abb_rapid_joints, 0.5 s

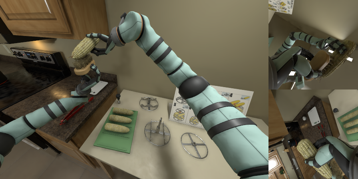R joints 93 23 -33 73 -115 74 -47, 546 141 1379, 11 98 19, 33 15 -93, 33, tips 13 15 104, 18 61 105, 5 62 105. L joints 57 52 -51 90 10 88 -149, 469 151 1306, -16 0 99, 13 99 2, 38, tips 11 -12 104, 17 -62 105, 4 -63 105. Torso joints 301. Base. Camera 119 -6 1445, 80 -7 -60, -8 -100 1
T_ROB_R: MoveAbsJ [93.3,23.2,-32.8,72.6,-115.2,73.8,-47.4], vmax, fine, tool0;
T_ROB_R: g_MoveTo 33.3;
T_ROB_R: Set_thumb [12.9,15.4,104.1];
T_ROB_R: Set_index [17.9,60.8,105.1];
T_ROB_R: Set_middle [4.8,61.9,105.0];
T_ROB_L: MoveAbsJ [56.8,52.4,-51.3,89.9,10.0,87.7,-149.0], vmax, fine, tool0;
T_ROB_L: g_MoveTo 37.6;
T_ROB_L: Set_thumb [11.4,-12.4,104.2];
T_ROB_L: Set_index [16.9,-62.1,105.0];
T_ROB_L: Set_middle [3.5,-63.1,105.1];
Set_torso [301.4];
Set_base [0.0,0.0,0.0];

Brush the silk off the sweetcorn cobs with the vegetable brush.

T_ROB_R: MoveAbsJ [93.2,23.3,-32.9,73.2,-115.5,73.8,-47.2], vmax, fine, tool0;
T_ROB_R: g_MoveTo 18.1;
T_ROB_R: Set_thumb [13.9,55.4,88.1];
T_ROB_R: Set_index [16.6,33.4,94.3];
T_ROB_R: Set_middle [4.7,46.8,99.6];
T_ROB_L: MoveAbsJ [55.8,56.5,-51.1,93.3,9.6,84.5,-146.9], vmax, fine, tool0;
T_ROB_L: g_MoveTo 22.6;
T_ROB_L: Set_thumb [15.2,-42.7,95.5];
T_ROB_L: Set_index [17.4,-42.4,100.0];
T_ROB_L: Set_middle [2.9,-53.3,102.4];
